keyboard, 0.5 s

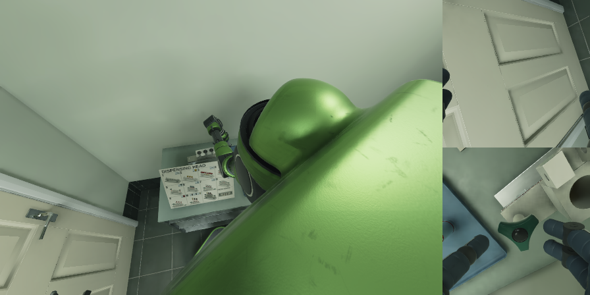R 7 871 613, 0 100 0, -95 0 31, 55, tips 0 -37 146, 12 35 147, -12 35 147. L -571 805 -163, -65 71 28, 65 71 -27, 126, tips 0 75 145, 12 -74 147, -12 -74 147. Base. Head -52 55. Camera 1014, 0 82 57, 100 0 0

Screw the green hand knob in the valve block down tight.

R> w1 q20
